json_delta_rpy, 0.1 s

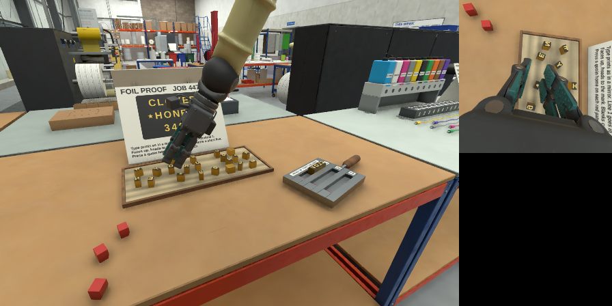R 717 -91 957, 22 50 -84, 91 -41 -1, 27. Base. Camera 225 105 1210, 72 -55 -43, -61 -80 0

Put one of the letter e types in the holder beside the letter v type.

{"arm": {"position": {"x": 8.9, "y": 14.6, "z": -2.0}, "rotation": {"roll": 0.0, "pitch": 0.0, "yaw": -1.0}}}
